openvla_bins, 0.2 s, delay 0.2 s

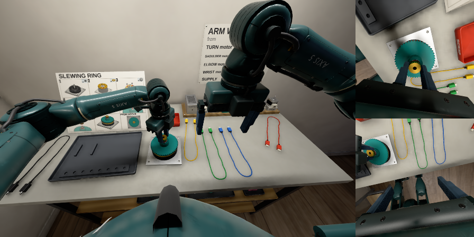R 116 26 316, 0 75 66, 100 -4 4, 110. L -59 75 498, 0 75 66, 51 -57 64, 29. Base. Camera 484, 0 -75 -66

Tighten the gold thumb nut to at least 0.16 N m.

128 128 128 128 128 128 255 128 128 128 128 171 168 54 128 128 128
